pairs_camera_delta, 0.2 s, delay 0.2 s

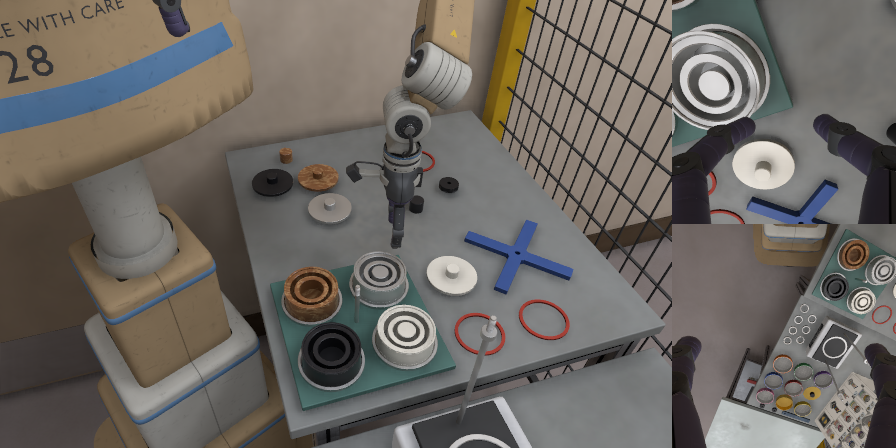R -178 -123 355, 0 72 69, 78 -44 45, 126, tips 0 -74 146, 0 74 147. L 104 9 929, 0 72 69, 2 -69 72, 46, tips 0 32 146, 0 -31 147. Base. Camera 740, -1 -72 -69

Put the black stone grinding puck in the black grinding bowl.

R: position x=+0 y=+0 z=+0 rotation rx=+0.0 ry=+0.1 rz=-0.1 | L: position x=+22 y=-35 z=+33 rotation rx=+0.1 ry=+12.1 rz=+11.7 grip=+1 thumb thumb_x=+0 thumb_y=-1 thumb_z=+0 index index_x=+0 index_y=+0 index_z=+0 | base forward=+0 left=+0 turn_left=+0.0
